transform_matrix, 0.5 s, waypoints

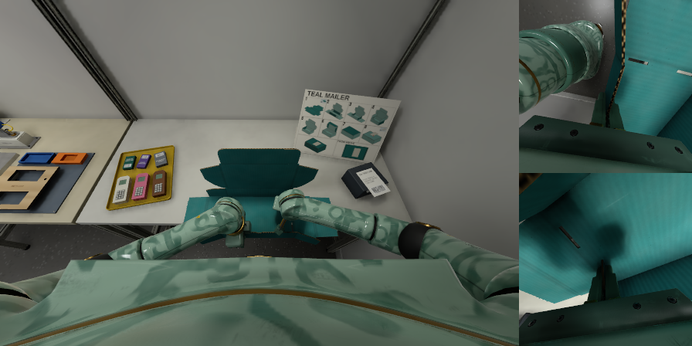R 353 -114 881, 33 -9 -94, 27 96 1, 3. L 244 60 898, 0 -12 -99, 100 0 0, 3. Base. Head 0 57. Camera 89 0 1547, 54 0 -84, 0 -100 0
right matrix: -0.903 0.271 0.334 0.353 0.256 0.963 -0.087 -0.114 -0.345 0.007 -0.939 0.881; gripper: 0.003
left matrix: 0.003 1.000 0.000 0.244 0.993 -0.003 -0.116 0.060 -0.116 0.001 -0.993 0.898; gripper: 0.003
base: 0.000 0.000 0.000
head: -0.002 1.000

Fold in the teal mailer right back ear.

right matrix: -0.907 0.268 0.325 0.353 0.253 0.964 -0.087 -0.113 -0.337 0.004 -0.942 0.869; gripper: 0.005
left matrix: -0.001 1.000 0.002 0.245 0.992 0.001 -0.124 0.060 -0.124 0.002 -0.992 0.897; gripper: 0.000
